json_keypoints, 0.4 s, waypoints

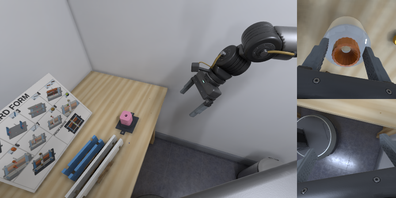R 435 -262 255, 6 50 -87, 99 -11 0, 110. L 107 702 75, 0 0 -100, -39 -92 0, 61. Base. Head -14 49. Camera 126 -19 684, 64 -16 -75, -25 -97 0
{"right": {"points": [428.6, -322.0, 359.0, 370.7, -255.3, 255.0, 500.0, -269.3, 255.3]}, "left": {"points": [107.7, 702.1, 195.0, 91.7, 665.2, 75.0, 123.1, 739.6, 75.1]}, "base": [0.0, 0.0, 0.000], "head": [-0.251, 0.852]}

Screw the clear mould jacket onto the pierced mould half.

{"right": {"points": [428.8, -322.4, 358.8, 370.9, -255.7, 254.8, 500.1, -269.7, 255.1]}, "left": {"points": [105.7, 702.5, 195.1, 97.2, 683.4, 75.1, 113.7, 722.4, 75.1]}, "head": [-0.249, 0.851]}
